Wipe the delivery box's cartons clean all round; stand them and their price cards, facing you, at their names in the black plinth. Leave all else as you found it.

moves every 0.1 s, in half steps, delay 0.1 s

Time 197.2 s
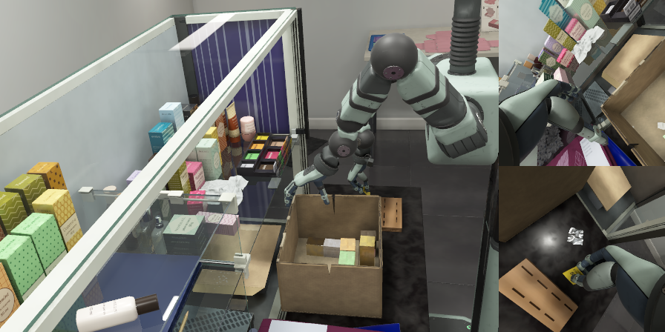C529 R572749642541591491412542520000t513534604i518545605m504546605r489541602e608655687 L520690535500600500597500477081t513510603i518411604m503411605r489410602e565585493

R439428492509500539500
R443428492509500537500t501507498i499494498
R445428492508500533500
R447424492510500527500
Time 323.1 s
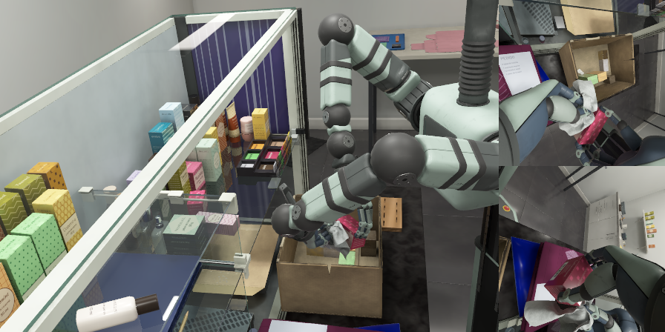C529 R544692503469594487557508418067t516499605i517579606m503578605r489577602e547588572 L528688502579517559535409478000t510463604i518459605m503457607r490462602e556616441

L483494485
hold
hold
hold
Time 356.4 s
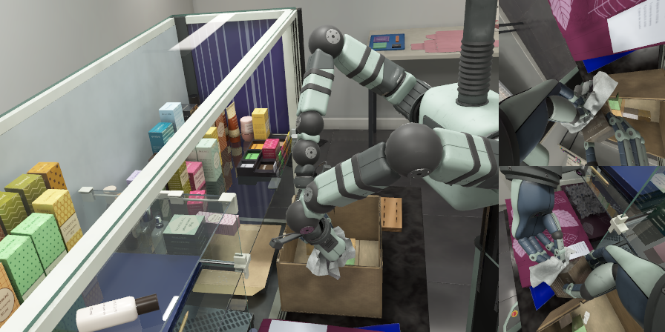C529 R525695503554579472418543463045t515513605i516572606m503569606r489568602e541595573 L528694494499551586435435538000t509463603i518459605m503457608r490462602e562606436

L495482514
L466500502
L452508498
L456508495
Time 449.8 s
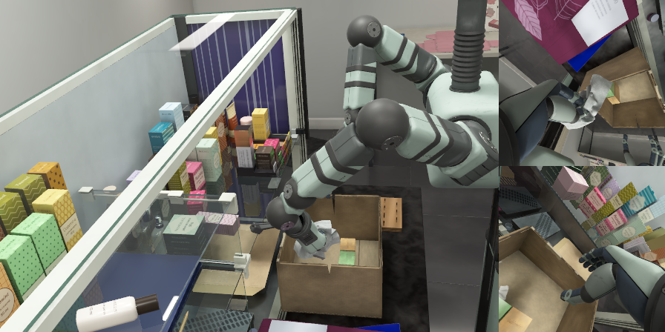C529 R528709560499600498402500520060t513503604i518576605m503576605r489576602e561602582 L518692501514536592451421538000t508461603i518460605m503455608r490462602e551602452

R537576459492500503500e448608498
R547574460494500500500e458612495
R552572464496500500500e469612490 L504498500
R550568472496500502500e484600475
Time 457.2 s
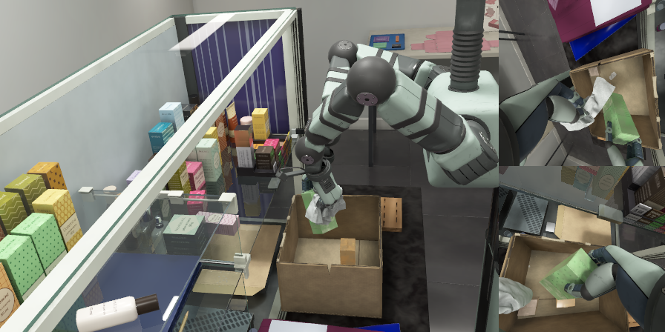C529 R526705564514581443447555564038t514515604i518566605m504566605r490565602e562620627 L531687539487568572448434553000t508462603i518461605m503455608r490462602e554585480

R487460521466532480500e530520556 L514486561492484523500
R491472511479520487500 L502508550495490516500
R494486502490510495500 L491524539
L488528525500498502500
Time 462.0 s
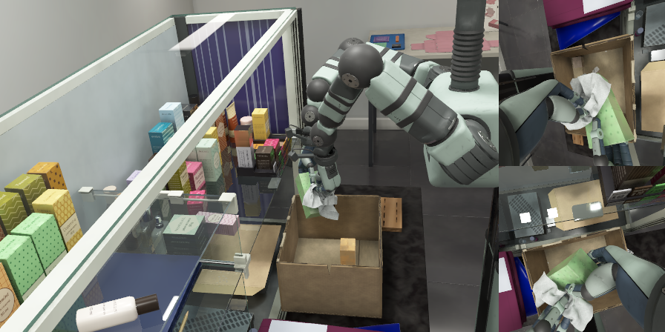C529 R523697568509564424469574559038t513515604i518566605m504566605r490566602e567622636 L529695559471570566453430554000t508462603i518461605m503455608r490462602e550590500

L502520478
L502528470
R502498498 L504530466502500500500
L504530466
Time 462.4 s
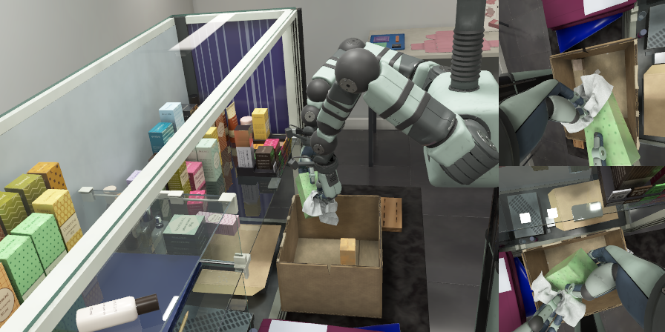C529 R523697568509564424469574559038t513515604i518566605m504566605r490566602e567622636 L529701553472570566452430553000t508462603i518461605m503455608r490462602e548593497

L502530468500500500500
L499514484
L495488508
L490472527500500500500
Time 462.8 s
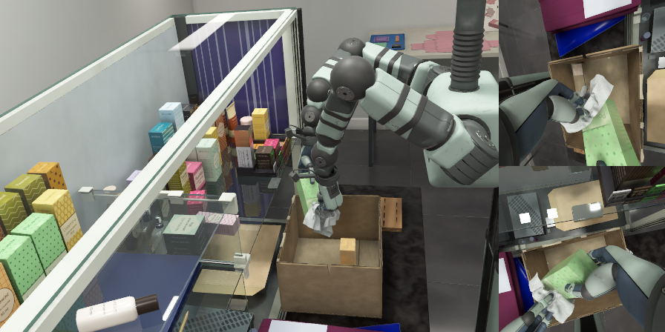C529 R523697568509565424469574560038t513515604i518566605m504566605r490566602e567622636 L529703550472570566452430553000t508462603i518461605m503455608r490462602e546594496

L488468531
L488468531
L488468531
L491484513
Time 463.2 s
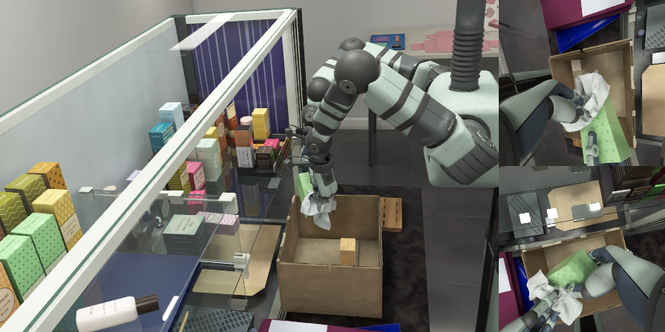C529 R523697568509565424469574559038t513515604i518566605m504566605r490566602e567622636 L526696557473570566452431554000t508462603i518461605m503455608r490462602e548592498

L499510486
Rt502531490i499480496m500488497r500496500 L502526470
L504530466
L504530466
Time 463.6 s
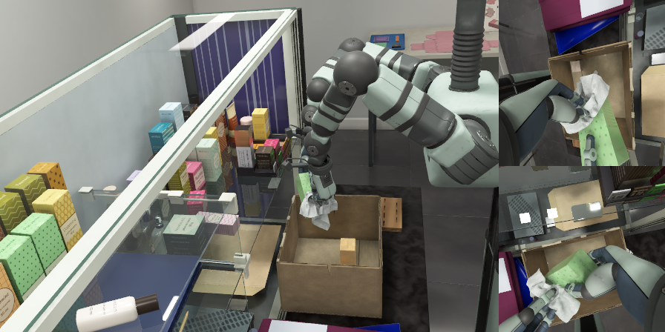C529 R523697568509564424469574559038t513515604i518566605m504566605r489566602e567622636 L525700552472570566452430553000t508462603i518461605m503455608r490462602e547594496

L504530468
L499514484
L495488508
L490470527
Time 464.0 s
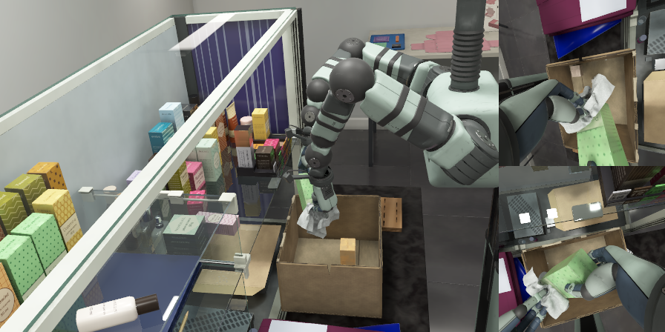C529 R523697568509565424469574560038t513515604i518566605m503566605r489566602e567622636 L525703549473570566452430553000t508462603i518461605m503455608r490462602e545595495

L488466531
L488468531
L488468531
L495468516
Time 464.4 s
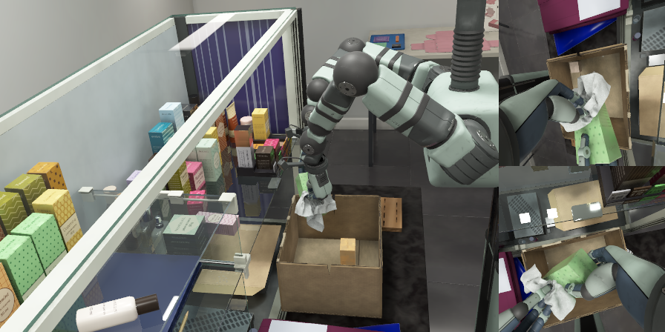C529 R523697568509565424469574559038t513515604i518566605m503566605r489566602e567622636 L522696555473570566452431553000t508462603i518461605m503455608r490462602e548593497

L506468494
R506498494501484508500 L510476475508504493500
R511494487499460520500 L510488467521512482500
R513492481500444528500 L509496461528520476500
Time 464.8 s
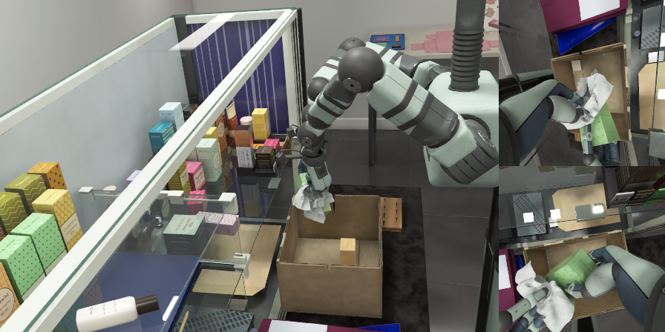C529 R524697567515565425456572554038t513515604i518566605m503566605r489566602e568622637 L523691552480566572450430551000t508462603i518461605m503455608r490462602e548591489

R513492479500440532500 L513498459530522478500
R513492481500440532500 L512492473531524482500
R515492483500440530500 L510486499531526486500
R517490483498440530500e505510508 L503480514531526490500
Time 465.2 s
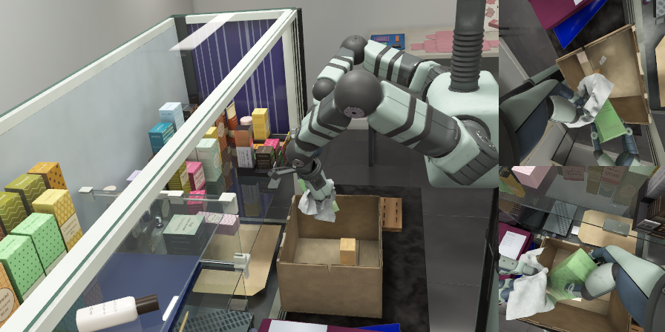C529 R527696563531571437421556525038t513515604i518566605m503566605r489566602e569621639 L526689548503549587448426543000t508461603i518461605m503455608r490462602e544598474

R517490483498440530500 L497478512529528492500
R511494489500456522500 L494482506522522496500
R506496496 L498490500510510499500
R504498498500496502500
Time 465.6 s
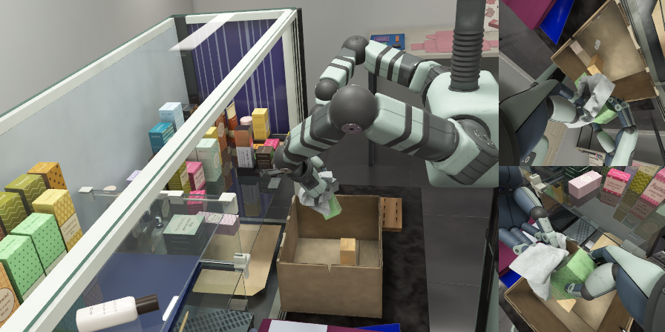C529 R529695561538577448410543498038t513515604i518566605m503566605r489566602e571622640 L525685550518534592451422539000t508461603i518461605m503455608r490462602e542602471

L504498500
hold
hold
hold
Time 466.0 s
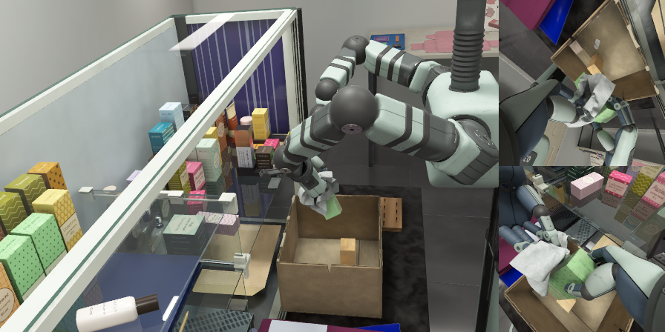C529 R529695561538577448410543497038t513515604i518566605m503566605r489566602e571622640 L525685550518534592451422539000t508461603i518461605m503455608r490462602e542602471

R502498500 L504500502
hold
hold
hold
hold
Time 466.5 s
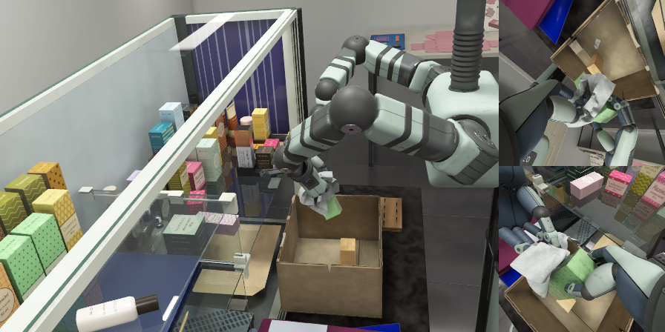C529 R529695561538577448410543497038t513515604i518566605m503566605r489566602e571622640 L526685550518534592451422539000t508461603i518461605m503455608r490462602e542602472

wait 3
L502500502
L502500504
L504502506
L505502508
L505502510
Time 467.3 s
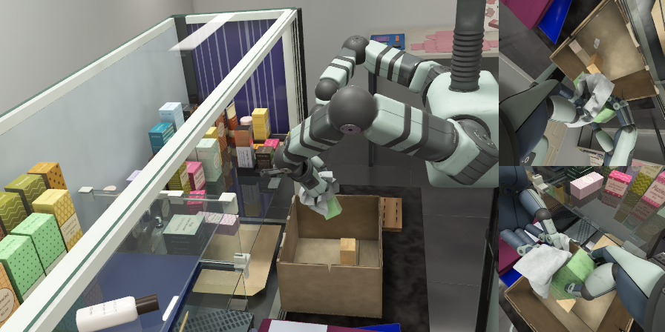C529 R529695561538577448410543497038t513515604i518566605m503566605r489566602e571622640 L526685551518534592451422539000t508461603i518461605m503455608r490462602e541602473

L505504510
L505504508
L503502508
L503502508
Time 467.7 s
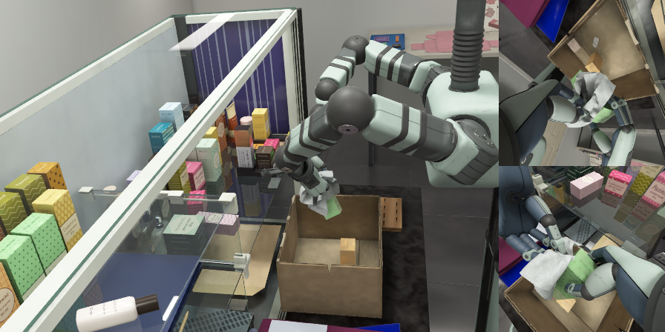C529 R529695561538577448410543498038t513515604i518566605m503566605r489566602e571622640 L526686553518534592451422539000t508461603i518461605m503455608r490462602e541603474

R502498500 L502498498
hold
hold
L504500500
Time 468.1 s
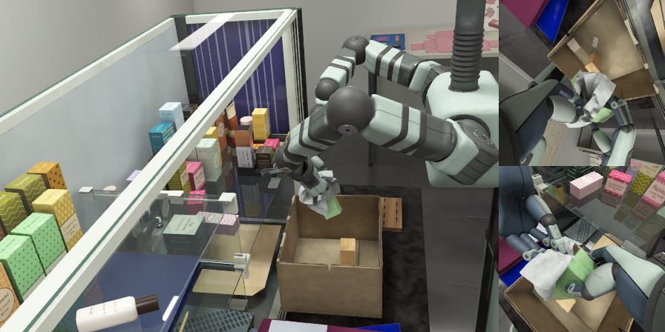C529 R529695561538577448410543497038t513515604i518566605m503566605r489566602e571622640 L526686553518534592451422539000t508461603i518461605m503455608r490462602e541603474

hold
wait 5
Rt504532490r500495499
hold
hold
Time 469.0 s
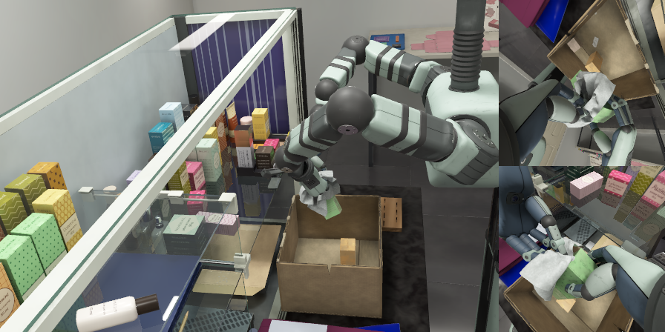C529 R529695561538577448410543497038t513515604i518566605m503566605r489565602e571622640 L526686553518534592451422539000t508461603i518461605m503455608r490462602e541603474

hold
L504502500
L510516493
L517532485502502500500
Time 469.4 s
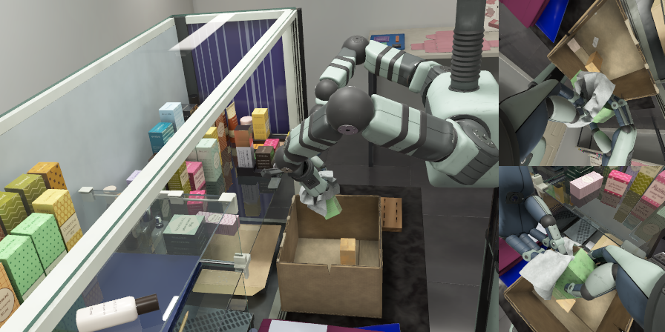C529 R529695561538577448410543497038t514515605i518566605m503565605r489565602e571622640 L526687553518534592451422539000t508461603i518461605m503455608r490462602e540604474

L519540483
L521542482500500500500
L521542484
L521540484
